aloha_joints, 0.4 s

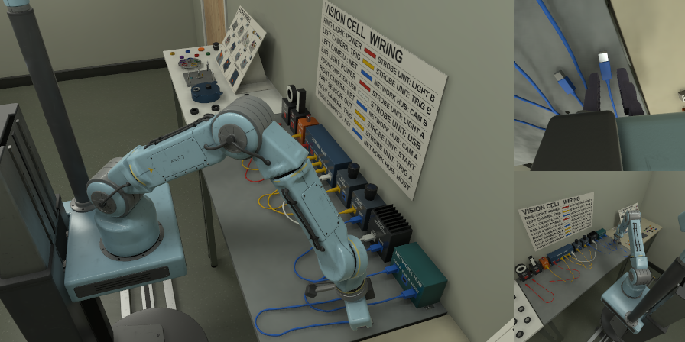R joints 36 50 -7 95 28 25 -61, 538 -375 32, 30 -9 -95, -28 -96 0, 23. Torso joints 513. Base. Camera 164 -847 863, 22 76 -61, 96 -29 -1
[0.623, 0.871, -0.124, 1.660, 0.494, 0.445, -1.061, 0.32, 0.513, 0.000, 0.000, 0.000]

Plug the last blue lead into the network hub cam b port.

[0.633, 0.901, -0.107, 1.650, 0.506, 0.417, -1.063, 0.32, 0.513, 0.000, 0.000, 0.000]
